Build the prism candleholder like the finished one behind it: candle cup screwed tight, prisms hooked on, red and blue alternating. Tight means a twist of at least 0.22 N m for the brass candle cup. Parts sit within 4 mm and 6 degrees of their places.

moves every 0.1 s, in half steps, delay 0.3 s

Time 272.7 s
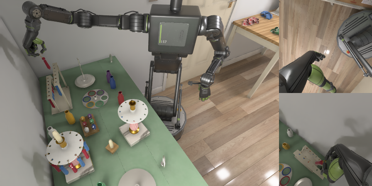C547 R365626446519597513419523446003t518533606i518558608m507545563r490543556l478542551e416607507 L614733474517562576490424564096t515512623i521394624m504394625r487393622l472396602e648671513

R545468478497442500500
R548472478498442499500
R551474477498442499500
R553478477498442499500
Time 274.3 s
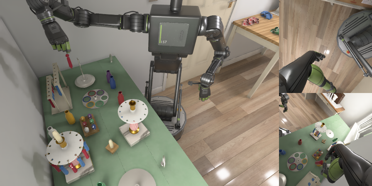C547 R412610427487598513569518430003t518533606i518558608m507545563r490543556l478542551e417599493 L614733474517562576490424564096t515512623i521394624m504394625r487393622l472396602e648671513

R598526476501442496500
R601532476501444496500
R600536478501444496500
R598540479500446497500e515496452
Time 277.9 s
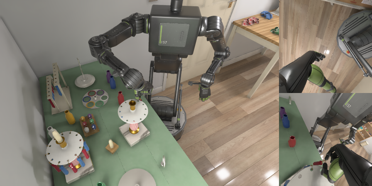C547 R500662398496599491552510585003t517533607i519558608m507545563r490543556l478542551e448611437 L614733474517562576490424564096t515512623i521394624m504394625r487393622l472396602e648671513

R495498489
R496500492
R498502496
R498502499
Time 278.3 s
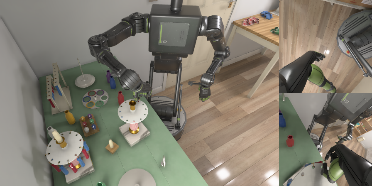C547 R498662395495599491558510581003t517533606i518558608m507545563r490543556l478542551e448611437 L614733474517562576490424564096t515512623i521394624m504394625r487393622l472396602e648671513

R499504502
R500504503
R502506501
R502506501
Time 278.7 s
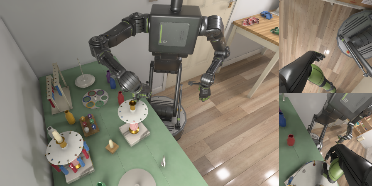C547 R498663394495599491559510580003t517533606i518558608m507545563r490543556l478542551e449611437 L614733474517562576490424564096t515512623i521394624m504394625r487393622l472396602e648671513

R499506502
R499504502
hold
hold
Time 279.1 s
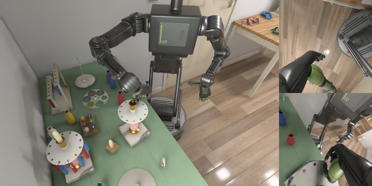C547 R498665394495599491559510580003t517533606i518558608m507545563r490543556l478542551e449612437 L614733474517562576490424564096t515512623i521394624m504394625r487393622l472396602e648671513

Rt500502499i500498499
Rt499500500i500499500
Rt500498500i500502500
R500502503t500495501i500504500
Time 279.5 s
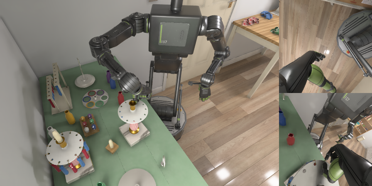C547 R498665394495599491558510580003t517533606i519558608m507545563r490543556l478542551e449612437 L614733474517562576490424564096t515512623i521394624m504394625r487393622l472396602e648671513

Rt500493501i499508500m500499503r500499502l500499501
R499500502t500493502m500499506r500500504l501497503
Rt500495500i499504500r500499504l500499504
Ri500501500m500500506r500497504l501499503
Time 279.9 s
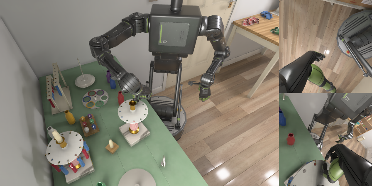C547 R498665394495599491558510580005t517532606i518560608m507545563r490543556l478542551e449612437 L614733474517562576490424564096t515512623i521394624m504394625r487393622l472396602e648671513

R499498502m500500506r500497504l501499506
R500490503r500500503
R501484506r500501503
R501482506t500502500r500500502
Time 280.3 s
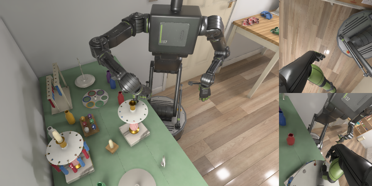C547 R498665394495599491558510580014t517526606i517566608m507544569r490542560l478540554e449612437 L614733474517562576490424564096t515512623i521394624m504394625r487393622l472396602e648671513

R502486504t500503500r500500502
R500492503
Rr500500501
hold
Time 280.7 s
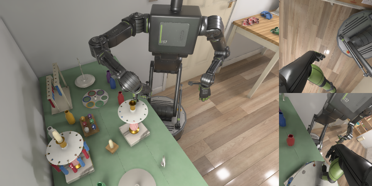C547 R498663394495599491558510580014t517525606i518566608m507543574r490541564l479539559e449611437 L614733474517562577490424564096t515512623i521394624m504394625r487393622l472396602e648671513

hold
R490484507499510502500
R478472514499520502500
R464468519497530500500e454484536
R454470523500540500500e446482548 Le501500498
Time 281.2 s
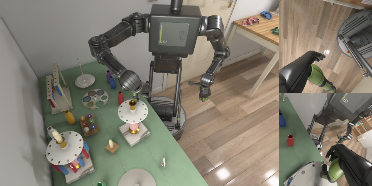C547 R498662395495599491559510580011t517528606i518566608m507543574r490540566l479539559e449611437 L614733474517562577490424564096t515512623i521394624m504394625r487393622l472396602e648671513

R444474527500548500500
R439476527499554502500
R435474525498556503500
R434480524500556503500
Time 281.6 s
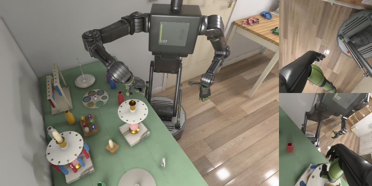C547 R490656399492599492578511562011t517528606i518566608m507543574r490540566l479539559e440607444 L614733474517562577490424564096t515512623i521394624m504394625r487393622l472396602e648670513

R435484522500556503500
R436484521500556503500e461490575
R436486521500556503500
R434488520500556503500
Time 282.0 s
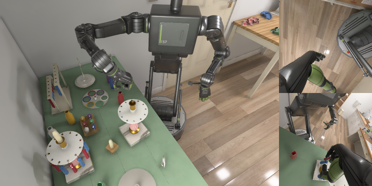C547 R475651404488599496596513524011t517528606i518566608m507543574r490540566l479539559e428607460 L614733474517562576490424564096t515512623i521394624m504394625r487393622l472396602e648671513

R434490520500556503500
R434490520500556503500
R434492520500556503500
R434492520500556503500
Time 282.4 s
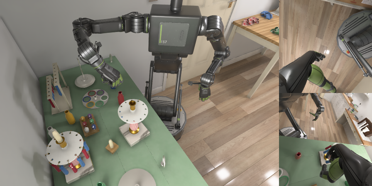C547 R460649409486599502597515482011t517528606i518566608m507543574r490540566l479539559e420606476 L614733474517562576490424564096t515512623i521394624m504394625r487393622l472396602e648671513

R434492517500556503500
R433494518502556504500
R433496518502556504500
R434498517500556503500
